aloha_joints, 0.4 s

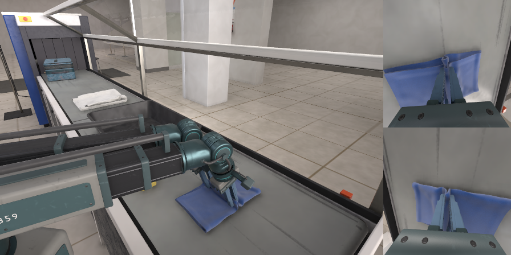R joints 57 61 58 4 -70 -103, 394 -665 29, 25 -25 -94, -66 66 -35, 11. L joints -62 189 193 -6 -70 -71, 471 -586 30, 25 -26 -93, 66 -66 36, 10. Torso joints 514. Camera -139 -611 529, 90 13 -42, 13 -99 -1
[-1.091, 0.189, 0.193, -0.110, -1.220, -1.246, 0.13, 0.992, 0.061, 0.058, 0.077, -1.217, -1.790, 0.13, 0.514]

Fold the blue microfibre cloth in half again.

[-1.115, 0.171, 0.175, -0.238, -0.957, -1.173, 0.10, 1.020, 0.041, 0.038, 0.166, -0.939, -1.854, 0.09, 0.516]
